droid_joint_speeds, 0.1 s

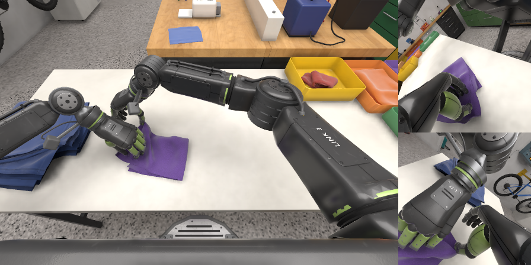R joints 78 -8 -84 66 84 -54 -12, 453 230 61, 1 3 -100, 12 99 3, 50, tips 15 14 124, 21 79 125, 4 79 125, -12 80 121, -27 82 110. L joints 46 65 -54 112 105 -76 -66, 351 226 19, 0 1 -100, 24 97 1, 25, tips 15 -29 124, 21 -67 125, 4 -70 125, -12 -69 122, -27 -71 109. Torso joints 351. Base. Head 0 55. Camera 94 3 508, 57 0 -82, 0 -100 0

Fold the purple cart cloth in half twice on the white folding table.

[0.00, 0.00, 0.00, 0.00, 0.00, 0.00, 0.00, 0.47, 0.000, 0.000, 0.000, 0.000, 0.000, 0.000, 0.000, 0.000, 0.000, 0.000, 0.000, 0.000, 0.000, 0.000, 0.000, -0.06, -0.02, 0.03, -0.15, 0.20, 0.00, -0.16, 0.72, 0.004, -0.020, -0.007, 0.000, 0.022, -0.008, 0.000, 0.021, -0.003, 0.000, 0.029, 0.005, -0.001, 0.022, 0.000, 0.000, 0.000, 0.000, 0.00, 0.00, 0.00]
